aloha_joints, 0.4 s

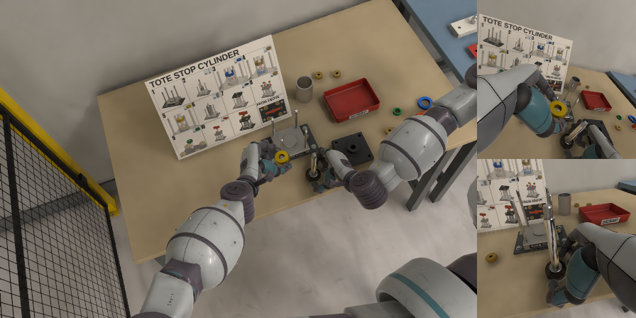R joints 89 30 -103 123 7 -92 151, 594 59 19, 35 45 -82, 79 -61 0, 35, tips 23 20 140, 23 96 141, 8 54 93. L joints -30 117 29 125 7 -5 144, 623 162 205, -6 -74 -67, -100 6 2, 22, tips 21 -28 153, 23 -85 155, 9 -56 79. Torso joints 452. Base. Camera 121 445 1350, 44 -14 -89, -52 -85 -12
[-0.519, 2.040, 0.514, 2.177, 0.128, -0.088, 2.518, 0.18, 0.021, -0.028, 0.153, 0.023, -0.085, 0.155, 0.009, -0.056, 0.079, 1.550, 0.516, -1.797, 2.149, 0.123, -1.608, 2.638, 0.29, 0.023, 0.020, 0.140, 0.023, 0.096, 0.141, 0.008, 0.054, 0.093, 0.452, 0.000, 0.000, 0.000]

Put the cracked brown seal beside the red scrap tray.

[-0.518, 2.040, 0.513, 2.177, 0.128, -0.088, 2.518, 0.06, 0.023, -0.051, 0.147, 0.026, -0.062, 0.148, 0.009, -0.055, 0.080, 1.538, 0.511, -1.800, 2.132, 0.112, -1.599, 2.639, 0.20, 0.024, 0.026, 0.133, 0.025, 0.088, 0.135, 0.008, 0.054, 0.094, 0.452, 0.000, 0.000, 0.000]
